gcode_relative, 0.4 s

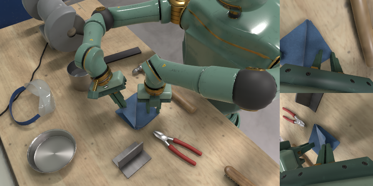R 508 -92 53, -23 40 -89, 72 -54 -43, 2. L 421 -25 16, 0 0 -100, -78 63 0, 24. Camera 779 351 747, -39 -50 -78, -78 62 0

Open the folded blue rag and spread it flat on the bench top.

T1 G91 G1 X0.0 Y0.0 Z0.0 A0.0 B0.0 C0.0 S2.6
T2 G91 G1 X0.1 Y-1.0 Z-0.9 A0.0 B0.0 C0.0 S13.9
